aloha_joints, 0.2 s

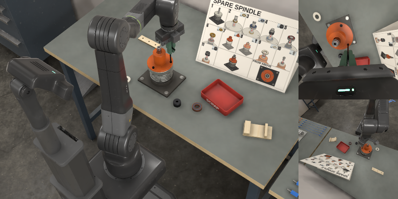R joints -20 19 87 0 74 123, 485 82 196, 1 0 -100, 97 -24 1, 4. Torso joints 421. Base. Camera -405 -671 1349, 43 45 -78, 64 -77 -9
[-0.341, 0.333, 1.510, -0.001, 1.293, 2.154, 0.04, 0.421, 0.000, 0.000, 0.000]

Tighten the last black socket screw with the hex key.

[-0.342, 0.335, 1.516, -0.001, 1.287, 2.209, 0.00, 0.421, 0.000, 0.000, 0.000]
